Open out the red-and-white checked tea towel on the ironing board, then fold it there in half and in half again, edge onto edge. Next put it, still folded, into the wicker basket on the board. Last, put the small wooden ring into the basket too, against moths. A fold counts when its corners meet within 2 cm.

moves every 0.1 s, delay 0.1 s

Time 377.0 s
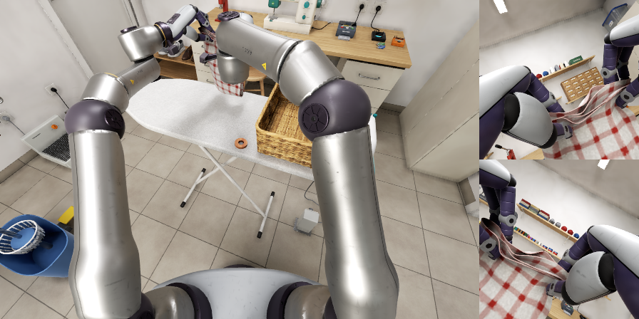C553 R499570428507561579513421560000t518542638i523560639m506557640r488553634 L475570438562559551466579450000t518460638i523443639m506445638r488446634

hold
hold
hold
hold
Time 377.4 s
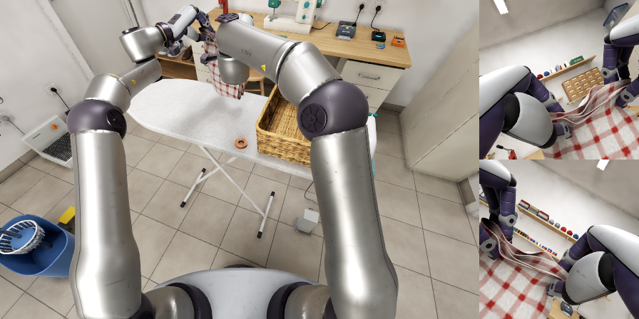C553 R499570428507560579512420559000t518542638i523560639m505557640r488553634 L475570438562559552466580450000t518460638i523443639m506445638r488446634

hold
hold
hold
hold
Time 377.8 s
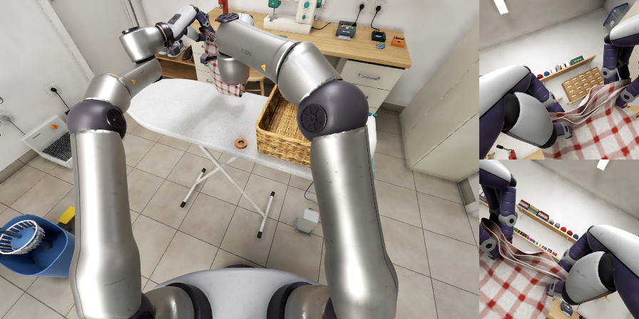C553 R499570428507560579512420559000t518542638i523560639m506557640r488553634 L475570438562559552467580450000t518460638i523443639m505445638r488446634

hold
hold
hold
hold
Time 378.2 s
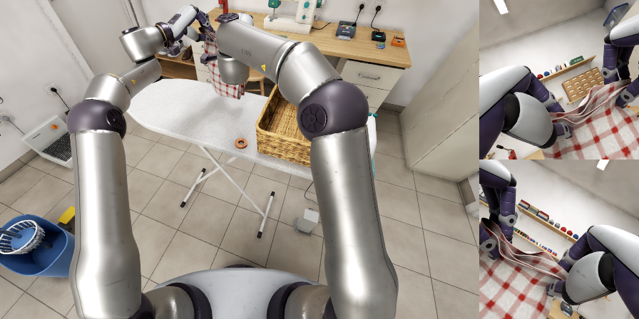C553 R499570428507560579512420559000t518542638i523560639m506557640r488553634 L475570438562559552467580450000t518460638i523443639m506445638r488446634

hold
hold
hold
hold
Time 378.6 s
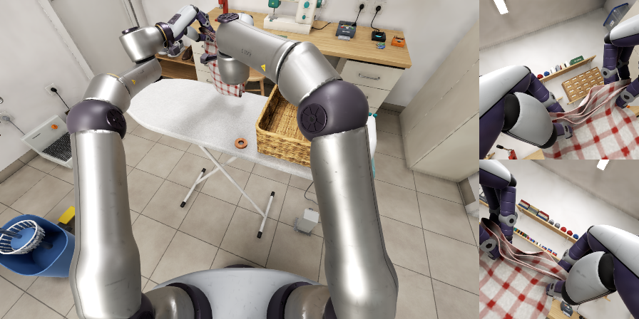C553 R499570428507560579512420559000t518542638i523560639m505557640r488553634 L475570438562559552467580450000t518460638i523443639m506445638r488446634

hold
hold
hold
hold
